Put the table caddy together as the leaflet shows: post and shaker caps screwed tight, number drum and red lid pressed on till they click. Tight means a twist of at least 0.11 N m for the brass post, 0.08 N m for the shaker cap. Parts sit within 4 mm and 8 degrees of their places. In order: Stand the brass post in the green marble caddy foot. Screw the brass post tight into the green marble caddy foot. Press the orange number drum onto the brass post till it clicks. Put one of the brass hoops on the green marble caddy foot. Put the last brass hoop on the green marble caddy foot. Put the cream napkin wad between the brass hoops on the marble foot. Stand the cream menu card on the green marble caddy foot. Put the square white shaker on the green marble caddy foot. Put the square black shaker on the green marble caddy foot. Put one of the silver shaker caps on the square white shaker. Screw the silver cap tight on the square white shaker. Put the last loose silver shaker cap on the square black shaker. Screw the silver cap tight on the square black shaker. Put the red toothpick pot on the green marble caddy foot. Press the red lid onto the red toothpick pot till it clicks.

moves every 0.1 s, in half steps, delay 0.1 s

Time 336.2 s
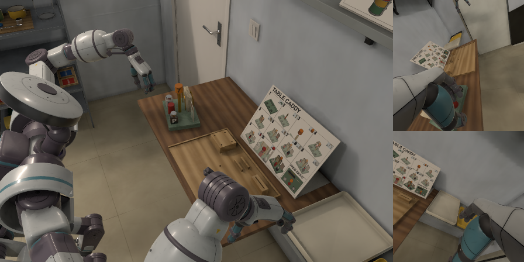C543 R539704368500600500596500527119t521486652i530630654m506630655e448717297 L434742589500600500421501561039t521472653i534412655m509413655e309720610

hold
hold
hold
hold
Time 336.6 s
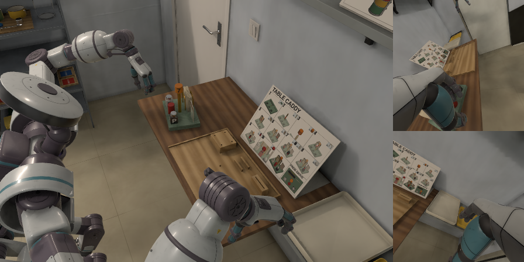C543 R539704368500600500596500527119t521486652i530630654m506630655e448717297 L434743589500600500421501561039t521472653i534412655m509413655e309720611

hold
hold
hold
hold
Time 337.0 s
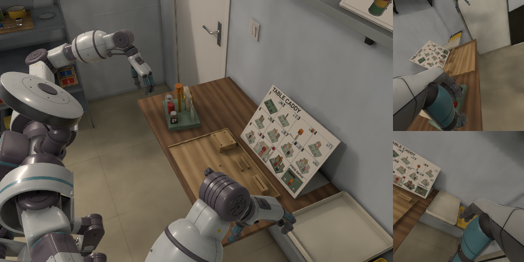C543 R539704368500600500596500527119t521486652i530630654m506630655e448717297 L434743589500600500421501562039t521472653i534412655m509413655e309720611

hold
hold
hold
hold
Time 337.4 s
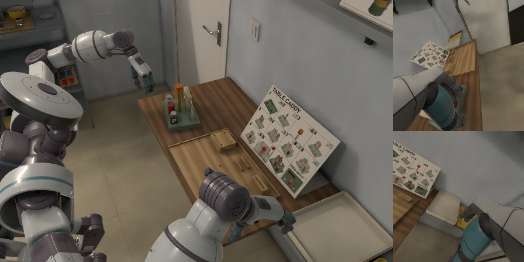C543 R539704368500600500596500527119t521486652i530630654m506630655e448717297 L434743589500600500421501562039t521472653i534412655m509413655e309720611

done
